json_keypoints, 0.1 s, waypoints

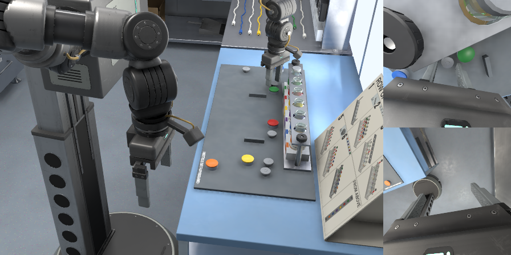R 394 -487 319, 0 0 -100, 0 -100 0, 110. L 506 469 32, 0 0 -100, -53 -85 0, 43. Base. Camera 651 -1112 915, -23 78 -58, 96 28 0
{"right": {"points": [394.1, -487.0, 438.9, 394.1, -421.9, 318.9, 394.1, -551.9, 318.9]}, "left": {"points": [505.6, 468.5, 152.0, 489.3, 441.9, 31.9, 522.3, 495.2, 32.0]}, "base": [0.0, 0.0, 0.000]}

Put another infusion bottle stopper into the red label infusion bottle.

{"right": {"points": [394.4, -486.9, 438.7, 394.3, -421.9, 318.8, 394.3, -551.9, 318.7]}, "left": {"points": [505.4, 468.8, 152.9, 495.5, 452.0, 32.9, 516.5, 485.7, 33.0]}, "base": [-0.1, 0.0, 0.001]}
